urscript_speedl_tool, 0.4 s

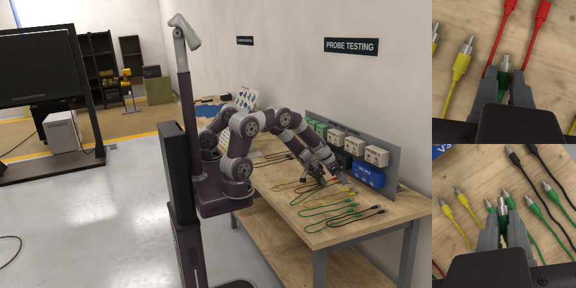R 516 735 1306, 55 84 -7, -13 0 -99, 13. L 481 846 1509, 49 84 24, 45 -1 -89, 18. Base. Camera 867, -4 35 93, 99 10 0

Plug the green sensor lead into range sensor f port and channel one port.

speedl(in_tool([0.000, 0.000, 0.000, 0.00, 0.00, 0.00]), a=5) # right
rq_move(254) # right
speedl(in_tool([-0.005, 0.000, 0.006, 0.00, 0.00, 0.00]), a=5) # left
rq_move(205) # left
set_base([0.000, 0.000, 0.000])
